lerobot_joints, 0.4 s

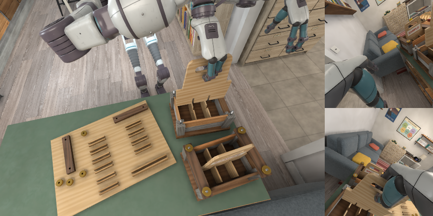R joints 141 17 -79 93 66 -102 83, 782 88 1113, 2 0 -100, 98 -21 2, 3, tips 21 44 153, 33 66 155, 10 68 155. L joints 83 72 -13 110 71 -94 24, 680 499 1045, 0 1 -100, -100 -1 0, 119, tips 21 14 152, 30 -130 154, 6 -130 154. Torso joints 279. Camera 1088 -155 1523, -49 11 -86, 34 94 -7
{"right_j1.pos": 141.3, "right_j2.pos": 17.2, "right_j3.pos": -78.9, "right_j4.pos": 93.5, "right_j5.pos": 66.5, "right_j6.pos": -102.3, "right_j7.pos": 82.6, "right_grip.pos": 2, "right_thumb_x.pos": 20.7, "right_thumb_y.pos": 43.7, "right_thumb_z.pos": 152.9, "right_index_x.pos": 33.2, "right_index_y.pos": 66.3, "right_index_z.pos": 155.1, "right_middle_x.pos": 9.6, "right_middle_y.pos": 67.6, "right_middle_z.pos": 154.6, "left_j1.pos": 83.0, "left_j2.pos": 71.6, "left_j3.pos": -13.3, "left_j4.pos": 110.4, "left_j5.pos": 71.5, "left_j6.pos": -93.6, "left_j7.pos": 23.6, "left_grip.pos": 100, "left_thumb_x.pos": 21.4, "left_thumb_y.pos": 13.5, "left_thumb_z.pos": 151.9, "left_index_x.pos": 29.9, "left_index_y.pos": -129.6, "left_index_z.pos": 153.6, "left_middle_x.pos": 5.8, "left_middle_y.pos": -130.1, "left_middle_z.pos": 154.5, "t1.pos": 279.0}

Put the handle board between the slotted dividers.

{"right_j1.pos": 141.0, "right_j2.pos": 15.9, "right_j3.pos": -79.4, "right_j4.pos": 93.8, "right_j5.pos": 66.5, "right_j6.pos": -102.6, "right_j7.pos": 84.8, "right_grip.pos": 0, "right_thumb_x.pos": 24.3, "right_thumb_y.pos": 70.7, "right_thumb_z.pos": 142.4, "right_index_x.pos": 29.9, "right_index_y.pos": 50.8, "right_index_z.pos": 148.4, "right_middle_x.pos": 8.0, "right_middle_y.pos": 55.6, "right_middle_z.pos": 148.5, "left_j1.pos": 82.9, "left_j2.pos": 71.7, "left_j3.pos": -13.3, "left_j4.pos": 110.5, "left_j5.pos": 71.5, "left_j6.pos": -93.5, "left_j7.pos": 23.6, "left_grip.pos": 100, "left_thumb_x.pos": 21.4, "left_thumb_y.pos": 13.5, "left_thumb_z.pos": 151.9, "left_index_x.pos": 29.9, "left_index_y.pos": -129.6, "left_index_z.pos": 153.6, "left_middle_x.pos": 5.8, "left_middle_y.pos": -130.1, "left_middle_z.pos": 154.5, "t1.pos": 279.8}
